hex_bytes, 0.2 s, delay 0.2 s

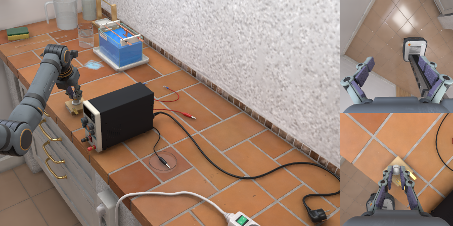R -297 849 1223, 10 91 40, 97 0 -24, 18. L -955 641 1016, 0 100 0, 99 0 -13, 106. Camera 908, 3 60 80, 100 -5 0

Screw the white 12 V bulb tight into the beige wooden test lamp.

8077F57FC75C8029ABD997FE7FC801800800800000
